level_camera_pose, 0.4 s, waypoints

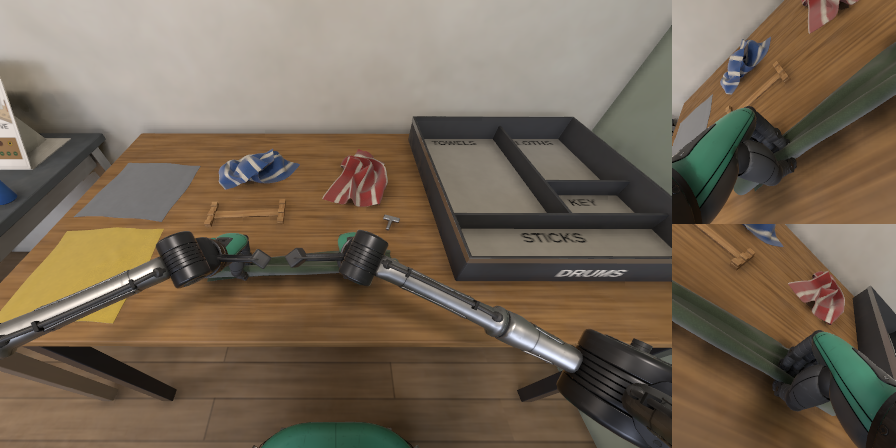R 25 512 327, 0 100 0, 0 0 100, 2, tips 16 37 123, 21 54 125, 4 54 124, -12 57 121, -27 55 110. L -201 513 326, 0 100 0, 0 0 -100, 0, tips 16 -35 124, 22 -50 126, 4 -47 124, -12 -51 121, -27 -51 110. Base. Head 0 43. Camera 536, 0 74 67, 100 0 0
R506628332500600500500500600002t500500500i500500500m500500500r500500500l500500500 L450628332500600500500500400000t500500500i500500500m500500500r500500500l500500500 B500500500 E500500

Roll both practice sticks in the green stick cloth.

R506628330500600500500500600000t500506498i500496498r500499501l500499499 L450629330500600500500500400000t500488497i499507498m500500499r500501500l500503500
